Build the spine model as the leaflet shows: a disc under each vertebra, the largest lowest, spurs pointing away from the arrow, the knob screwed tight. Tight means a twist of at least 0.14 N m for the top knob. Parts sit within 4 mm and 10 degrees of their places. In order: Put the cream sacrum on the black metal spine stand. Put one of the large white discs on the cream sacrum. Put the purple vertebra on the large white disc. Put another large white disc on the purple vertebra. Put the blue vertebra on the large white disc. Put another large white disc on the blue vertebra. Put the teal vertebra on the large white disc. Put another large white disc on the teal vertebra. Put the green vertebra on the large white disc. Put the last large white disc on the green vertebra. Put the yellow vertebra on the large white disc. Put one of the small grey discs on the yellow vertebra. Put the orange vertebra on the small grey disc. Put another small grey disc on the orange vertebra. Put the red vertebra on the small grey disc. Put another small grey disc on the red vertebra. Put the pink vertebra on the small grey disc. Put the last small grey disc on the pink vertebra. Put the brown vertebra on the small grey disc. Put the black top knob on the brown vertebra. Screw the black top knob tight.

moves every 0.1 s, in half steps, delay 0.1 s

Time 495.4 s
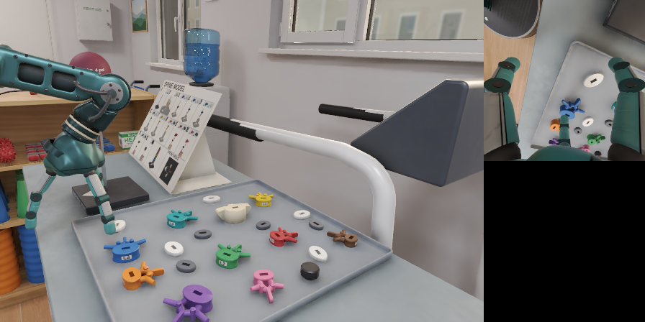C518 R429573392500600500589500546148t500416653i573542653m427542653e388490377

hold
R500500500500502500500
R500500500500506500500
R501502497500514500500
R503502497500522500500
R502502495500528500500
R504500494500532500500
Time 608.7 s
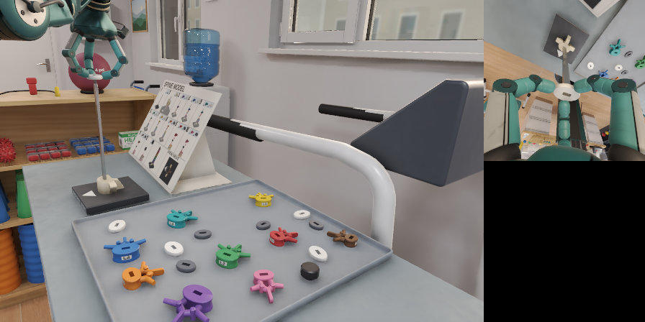C518 R419514443496599487558492419033t500475636i522512636m479512636e418484378

Ri495499498m505499498
R499500498i495499498m505499497
Ri495499498m506499497
R499502498i495499498m506499497
Ri496500499m505500498
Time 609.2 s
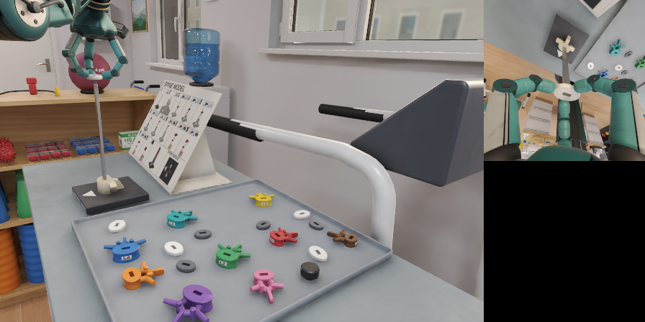C518 R419514443496599487558492419033t500475636i522512636m479512636e418484378

R499502498i496500499m505500498
R500502500i496499498m505499498
R500504500i497500498m504500498
Ri497500498m504500498
Ri497500499m504499498
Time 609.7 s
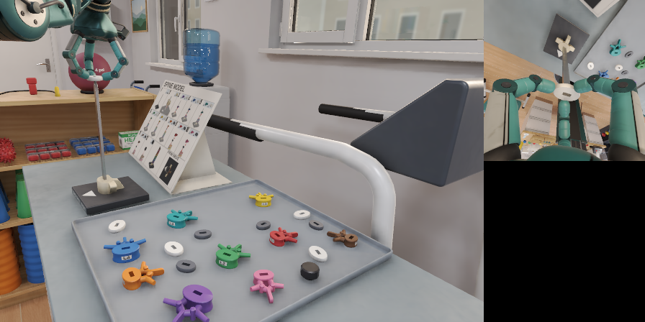C518 R419514443496599487558492419033t500475636i522513636m479512636e418484378

Ri496500499m504500498
Ri496500499m504500498
Ri496499499m504499498
Ri496499499m504499498
Ri496499499m504499498
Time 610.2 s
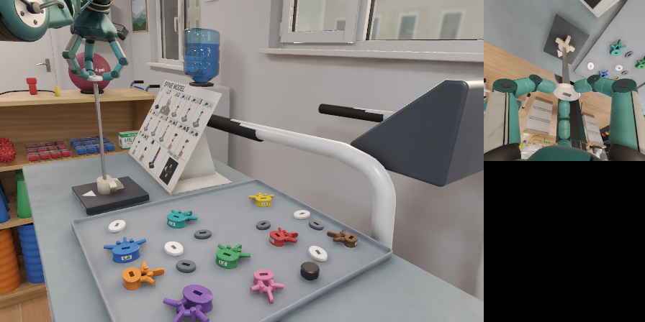C518 R419515443496599487558492419033t500475636i522513636m479512636e418484378

Ri496499499m504499498
Ri496499498m505499498
Ri496499498m505499498
Ri496499498m505499498
Ri496499498m505499498
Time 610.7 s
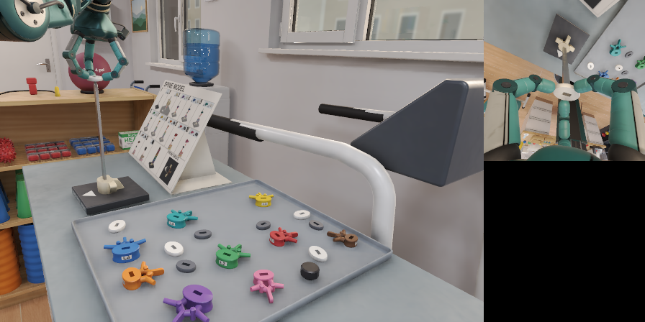C518 R419515443496599487558492419033t500475636i522512636m479512636e418484378

R500502500i496499498m505499497
R500504500i495499498m505499497
R499504498i495499498m505499497
R499504498i495499498m505499498
R500506500i495499498m505499497
R500506500i495499498m505499498
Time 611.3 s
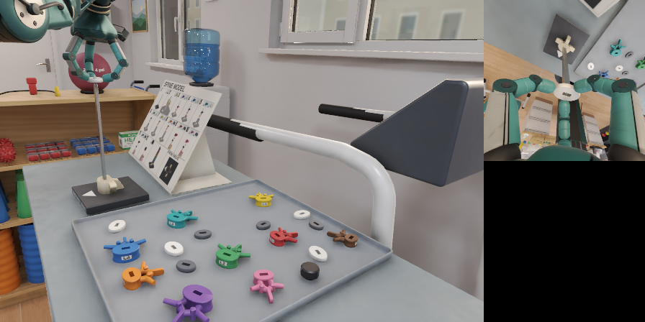C518 R419515443496599487558492419033t500475636i522512636m479512636e418484378

R499506498i495499498m505499498
R499506498i495499498m506499498
R500506500i496499498m505499498
R500506500i496500498m504499498
R499506498t500500501i497500499m504499498
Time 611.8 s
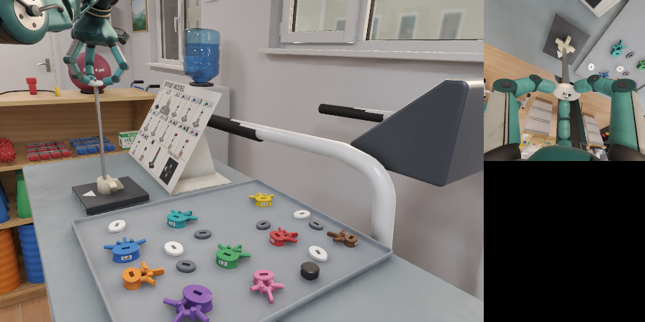C518 R419517443496599487558492419033t500475636i522512636m479512636e418485377

R499506498t500501500i496500499m504499498
R500506500t500501500i496499499m504500498
R500508500t500500499i496499498m504500498
R500508500i496499498m504500498
R500508500i496499498m504500498
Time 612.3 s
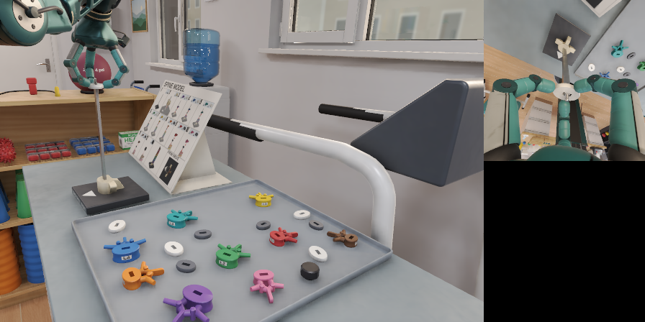C518 R419519443496599487558492419033t500475636i522513636m479512636e418485377

R500506500i497499499m504500498
R500506500t500501500i497499498m504499498
R499506498i497499498m504499498
R499506498i496499498m504499498
Ri496499499m504500498
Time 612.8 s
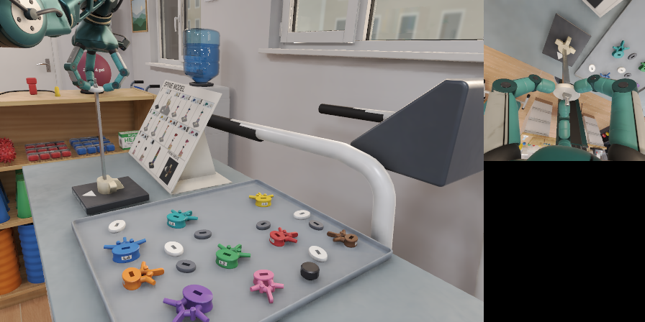C518 R419521443496599487558492419033t500475636i522513636m479512636e418486377

Ri496499499m504500498
Ri496499499m504500498
Ri496499498m504500498
Ri496499498m504500498
R500500500i496499498m504500498
Ri496499498m504500498
Ri496499498m504500498
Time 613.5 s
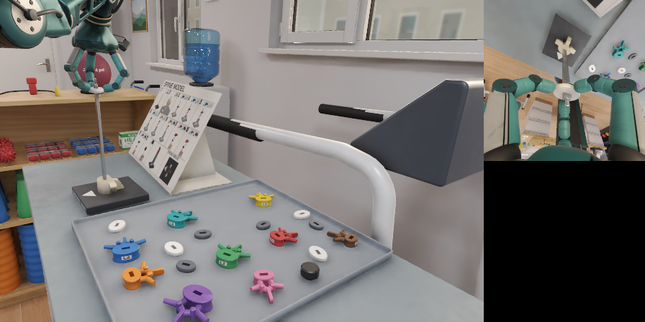C518 R419521443496599487558492419033t500475636i522513636m479512636e418486376

R500502500i496499499m504500498
R500504500i496499499m504500498
R500508500i496499499m504500498
R500512500i496499498m504500498
R500512500i496499498m504499498
R500512500i496499498m504499498
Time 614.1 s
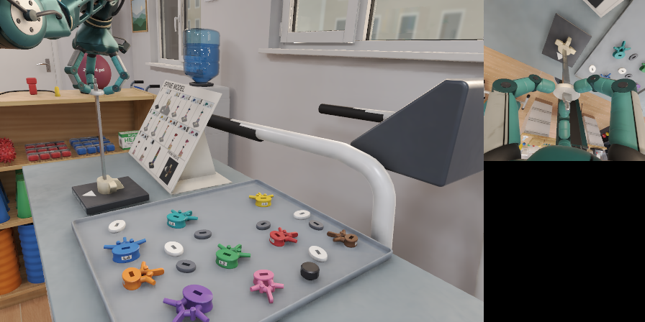C518 R419523443496599487558492419033t500475636i522513636m479512636e418487376

R500510500i496499498m504499498
R500512500i496499498m504499498
R500512500i496499498m504499498
R500512500i496499498m504499498
R500510500i496499498m504499498
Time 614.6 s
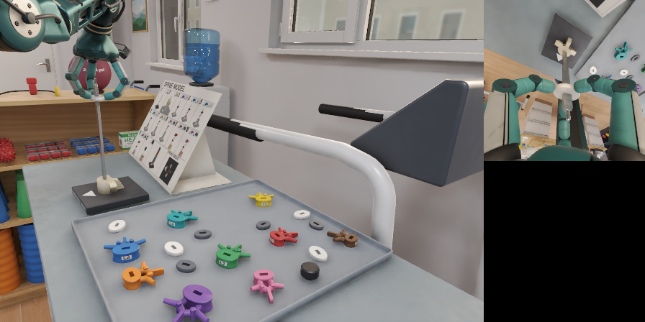C518 R419526443496599487558492419033t500475636i522512636m479512636e417488375

R499510498i496499498m504499498
R500512500i496499498m504499498
R500514500i496499498m504499498
R500512500i497499498m504500498
R500510500i496499499m504499498
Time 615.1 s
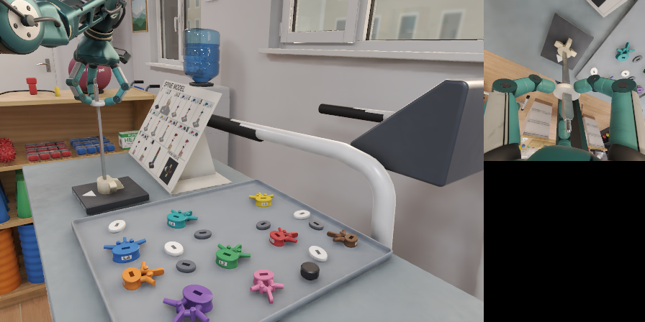C518 R419529443496599487558492419033t500475636i522512636m479512636e417488375

R500512500i496499499m504499498
R500512500i496499499m504499498
R500510500i496499498m504499498
Ri496499498m504499498
Ri496499498m504499498
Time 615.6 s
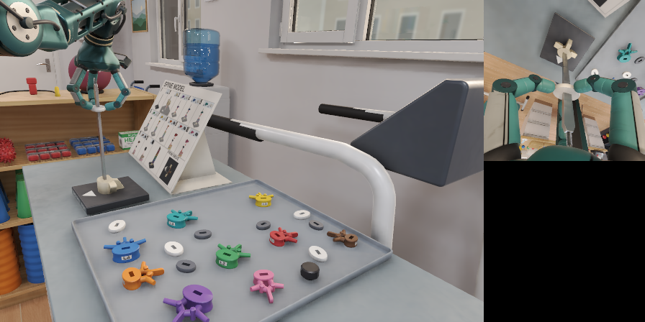C518 R419532443496599487558492419033t500475636i522512636m479512636e417489374

Ri496499498m504499498
Ri496499498m505499498
Ri496499498m505499498
Ri496499498m505499498
Rt500499502i497500500m503500500
Rt500489510i507505509m493505509
Rt500472516i527516518m473517518
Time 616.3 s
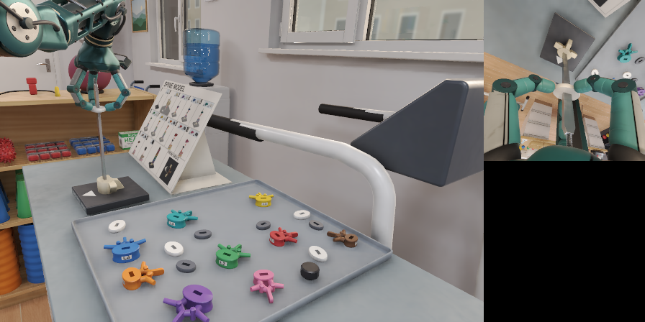C518 R419532443496599487558492419033t500475636i522512636m479512636e417489374

Rt500451515i540523516m459524516
Rt500456508i539523508m460523508
Rt500472501
Rt500486498i514508498m486508498
Ri508505498m493504498
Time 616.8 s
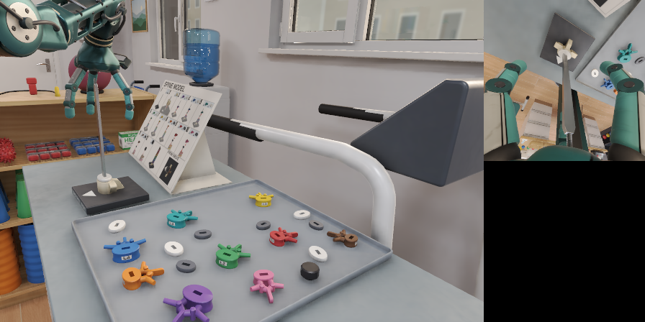C518 R419532443496599487558492419136t500422654i565538654m434538654e417489374

hold
hold
R509498501t500502500i499500500m501500500
R522494500t500511500i494496500m506497500
R544490503t500512500i489494500m510494500
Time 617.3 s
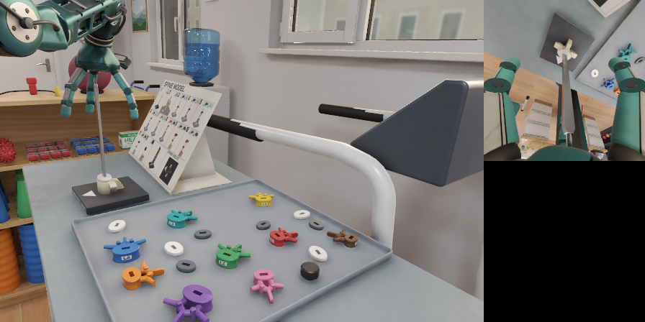C518 R420532443496599487558492419148t500416653i573542652m428542653e417489374

R564488506502498499500t500510500i490494500m510494500
R581494505506496498500t500507500i490495500m509495500
R589504503509494495500t500505500i490494500m510495500
R583520492508486488500t500504500i490494500m510494500
R569530484509476484500t500505500i490494500m510495500
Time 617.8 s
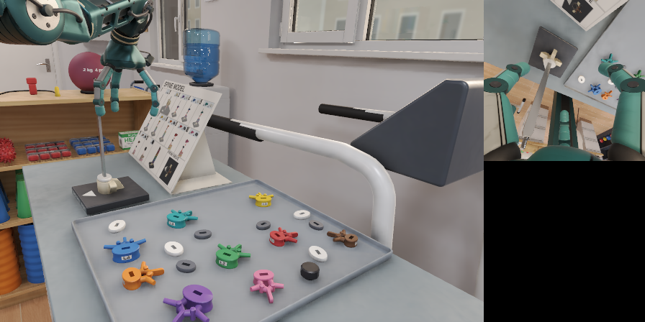C518 R437531445498600490560494420118t500432653i558533653m442533653e426485375

R552538478506468483500t500507500i490494500m510494500
R536538478504466481500t500508500i490494500m510494500
R531538475502466482500t500508500i490494500m510494500
R529536476500466483500t500509500i490494500m510494500
R529536476500466483500t500509500i496497500m505497500
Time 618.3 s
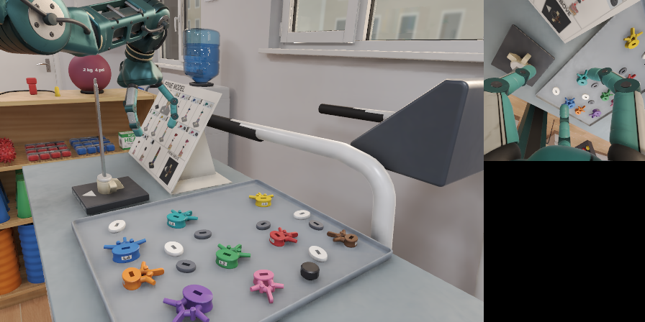C518 R451540440515599497578487439089t500441653i543525653m457525653e429489371

R528534477500466483500t500509500i495497500m505497500
R528534477499464485500t500510500m504498500
R528532477499464485500t500503499i499499499m502499499
R528530477499466485500t500504499i493496499m507496499
R529530476499466485500t500503500i499499500m501500500
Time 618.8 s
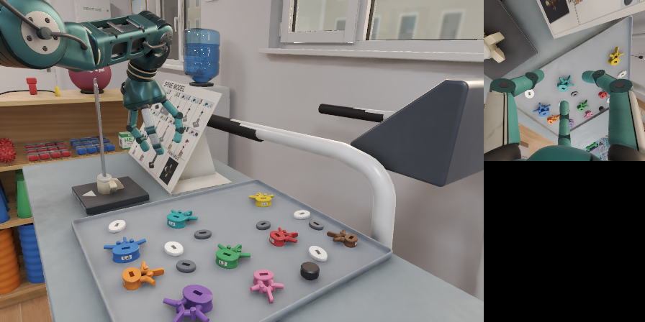C518 R459549434529596504591474466068t500455653i536521653m465520653e429493366

R529528476497464486500t500505500
R531528473497464486500t500501500i501500500m499501500
R531526473497464486500t500503500i501501500m499501500
R530526472498464488500
R530522472496464489500
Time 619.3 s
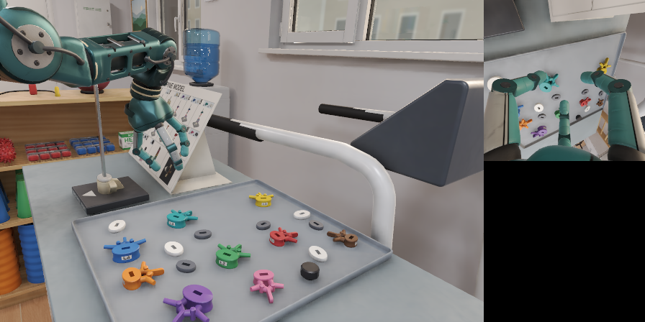C518 R467556427538592514593462497063t500458653i534519652m466520652e430497361

R529520470493466488500
R528518468493466488500
R530518465493464488500
R529516463491464488500
R529514463489464489500
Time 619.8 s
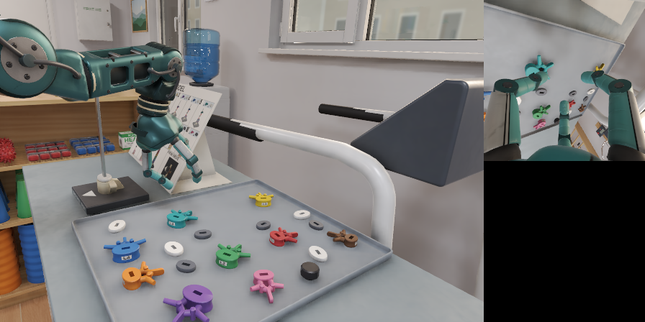C518 R475562419541588522584453529062t500460653i534520652m466520652e431501355

R526514462488466492500
R526512462488466492500
R526510460488466492500
R524508457486466492500
R523506455485466493500
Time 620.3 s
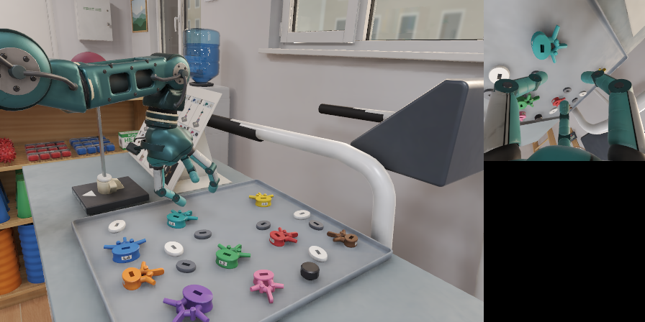C518 R482565409541587527565451558062t500460653i534520652m466520652e431504350

R522506455485466493500
R519506454483464496500
R518504452484466497500
R516502451482466498500
R515504449483466500500
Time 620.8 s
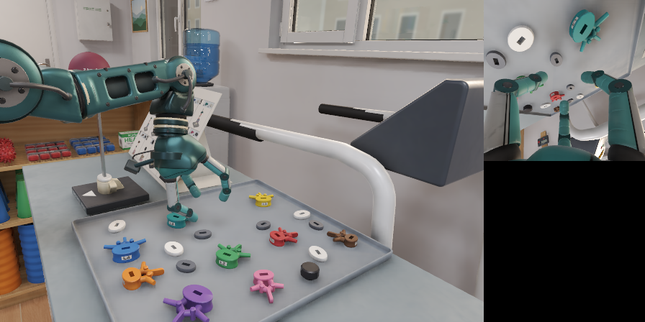C518 R488566397535589527541459582062t500460653i534520652m466520652e432507345

R513502450483466500500
R511504451484466502500
R509504452484466502500
R509504450484466502500
R507504450482466505500
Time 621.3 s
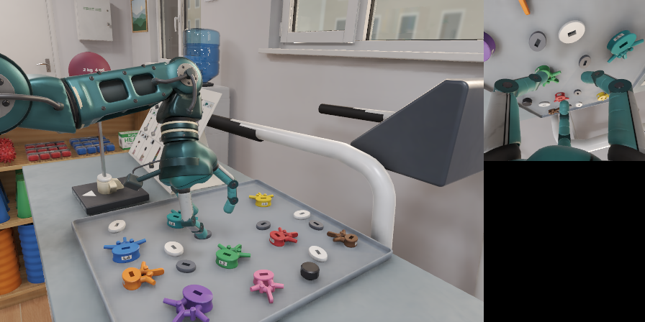C518 R491567384526594524513472595062t500460653i534520652m466520652e431509340

R505504451483466506500
R502506450483466506500
R502506448483468506500
R502506448484466508500
R502506450484466508500
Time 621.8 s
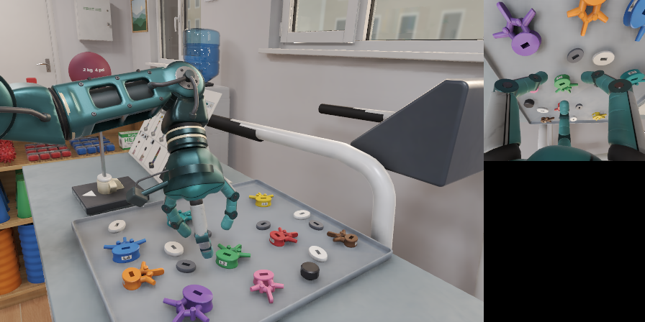C518 R491569370515598516483487598062t500460653i534520652m466520652e430511335

R500508449484466508500
R500506451484468508500
R497506454486472508500
R498504460488476507500
R499502470489482506500
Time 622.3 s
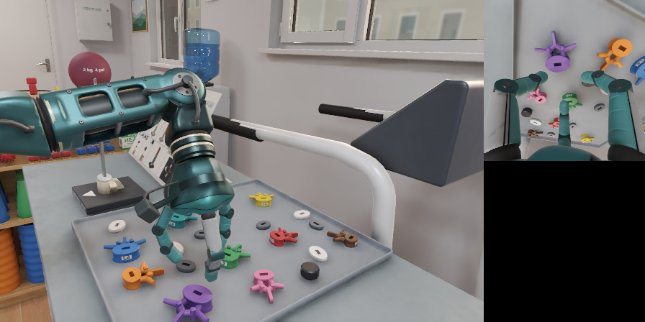C518 R491571356503600504456497590062t500460653i534520652m466520652e428513330

R500502483493488505500
R501502491
hold
hold
hold
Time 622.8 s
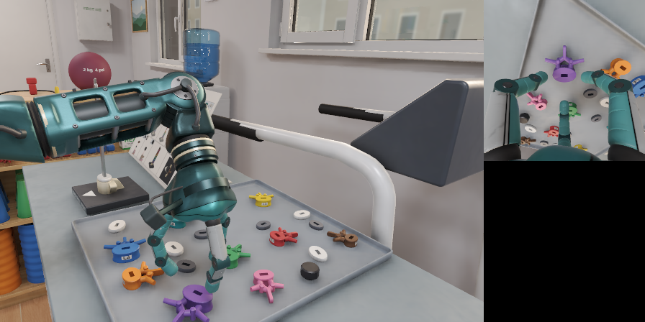C518 R491571352500600500447500585062t500460653i534520652m466520652e428514329

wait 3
R500502500
R500506500
R500508500
R500510500
R500510500
R498512501500502500500
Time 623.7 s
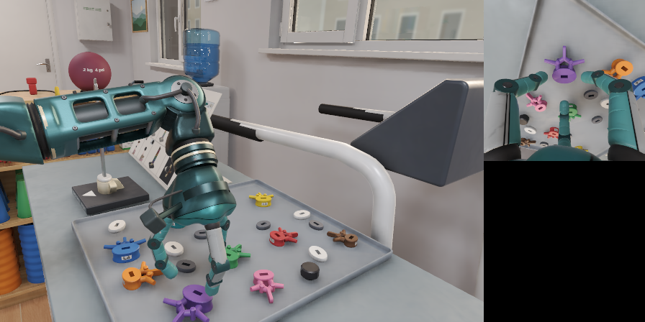C518 R491573352500600500447500585062t500460653i534520652m466520652e428514329

R498512501
R500510500
R500510500
R500512500
R500512500
